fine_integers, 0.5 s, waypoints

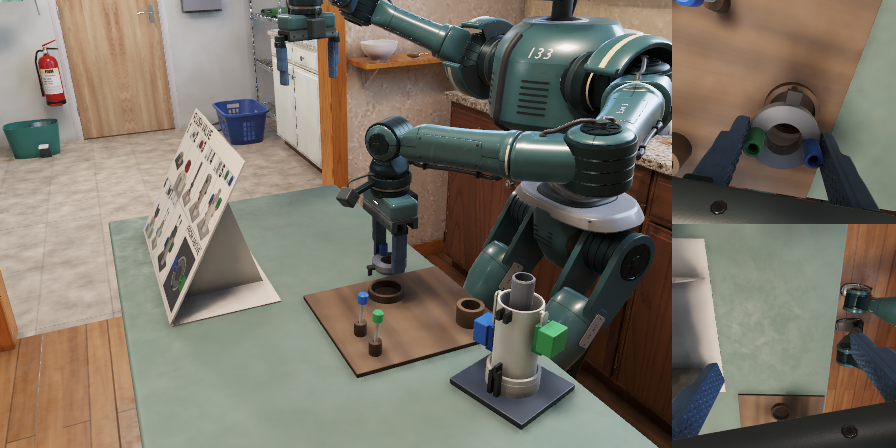R 474 -220 332, 0 1 -100, -97 -24 0, 110. L 478 157 86, -1 -1 -100, 0 -100 1, 58. Base. Camera 887 956 546, -34 -85 -40, -93 38 -3
47361,-21973,33246,-24698,19310,72,11000,47786,15685,8563,31280,-66,-126,5838,0,0,0

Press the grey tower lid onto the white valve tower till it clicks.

47337,-21948,33264,-24699,19311,64,11000,44879,31603,17760,31120,2839,-212,4861,-5,8,1
